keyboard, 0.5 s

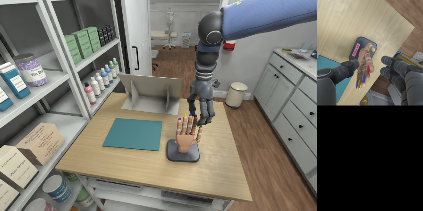R 168 436 479, 0 99 -14, 33 -13 -94, 50, tips 0 -37 177, 15 35 178, -15 36 178. Camera 1568, 0 61 79, 100 0 0

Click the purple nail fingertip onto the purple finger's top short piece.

> x10 thumb 0 8 2 middle 0 -6 2
